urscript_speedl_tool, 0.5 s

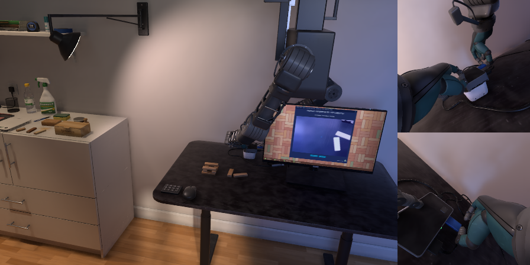R 416 772 1796, 0 99 -10, 8 10 99, 11, tips 19 29 107, 17 65 108, 7 44 74, -10 41 66. L 281 765 1726, 27 92 30, -26 37 -89, 0, tips 33 -78 95, 28 -108 122, 5 -40 64, -10 -38 59. Base. Camera 820, 1 35 94, 100 -2 0

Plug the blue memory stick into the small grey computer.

speedl(in_tool([-0.018, -0.004, -0.030, 0.00, 0.00, 0.00]), a=5) # right
rq_move(227) # right
set_thumb([-0.004, 0.000, 0.001]) # right
set_index([0.000, 0.000, 0.000]) # right
set_middle([0.000, 0.000, 0.000]) # right
set_ring([0.000, 0.000, 0.000]) # right
speedl(in_tool([0.001, -0.006, -0.013, 0.00, 0.00, 0.00]), a=5) # left
rq_move(255) # left
set_thumb([0.000, 0.000, 0.000]) # left
set_index([0.002, 0.000, 0.001]) # left
set_middle([0.000, 0.000, 0.000]) # left
set_ring([0.000, 0.000, 0.000]) # left
set_base([0.000, 0.000, 0.000])
